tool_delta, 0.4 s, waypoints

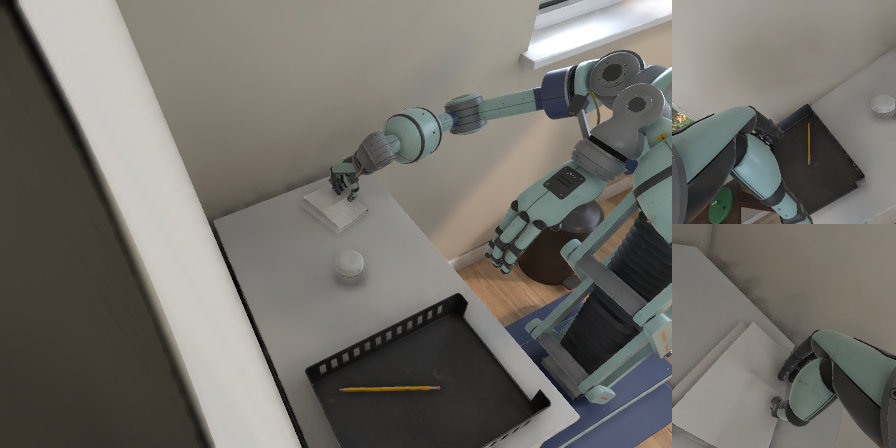R -31 825 850, 0 100 -1, -68 0 74, 27, tips 16 31 122, 21 69 124, 4 76 124, -12 74 122. L 247 531 432, 0 100 0, 90 0 44, 96, tips 15 12 123, 21 -106 124, 4 -106 125, -13 -107 122. Camera 844, -5 74 67, 100 7 0

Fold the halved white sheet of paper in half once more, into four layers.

R504499480500501500516t499489502i500505501m500498501r500501499 L499501499500500500500
